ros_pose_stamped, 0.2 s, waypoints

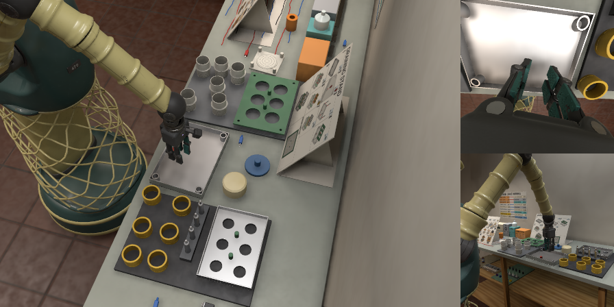R 694 -45 89, 0 1 -100, 7 -100 -1, 33. Camera 1346 -692 1354, -33 48 -82, 83 56 -1
pose: {position: {x: 0.6940, y: -0.0446, z: 0.0893}, orientation: {x: -0.999, y: -0.036, z: -0.001, w: 0.003}}
gripper: {position: 0.0327}

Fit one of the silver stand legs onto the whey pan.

pose: {position: {x: 0.7251, y: -0.0636, z: 0.1051}, orientation: {x: -0.993, y: -0.114, z: -0.003, w: -0.001}}
gripper: {position: 0.0278}
